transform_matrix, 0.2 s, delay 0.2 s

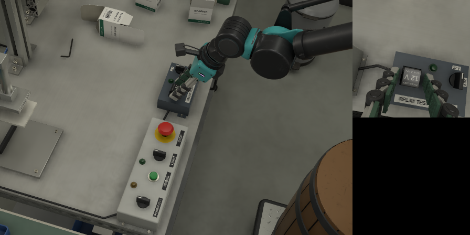R 275 607 70, 0 42 -91, 100 -1 0, 41. Camera -562 483 1121, 57 8 -82, 27 -96 9
matrix: 0.008 1.000 0.000 0.275 0.907 -0.007 0.421 0.607 0.421 -0.004 -0.907 0.070; gripper: 0.041

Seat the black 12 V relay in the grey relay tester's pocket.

matrix: -0.001 1.000 0.003 0.276 0.906 0.000 0.423 0.585 0.423 0.003 -0.906 0.120; gripper: 0.052
